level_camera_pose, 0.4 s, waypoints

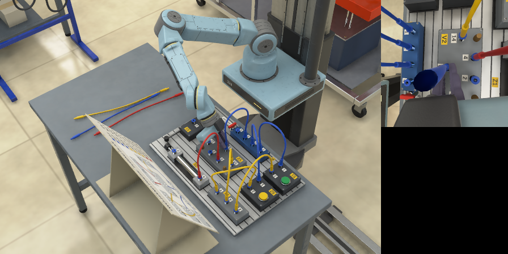R 52 1323 1117, 48 77 -42, -66 0 -75, 8. Base. Camera 1398, -4 74 67, 100 5 0
R513831529548577458434500425008 B500500500

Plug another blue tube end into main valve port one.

R513830529549576457434500425023
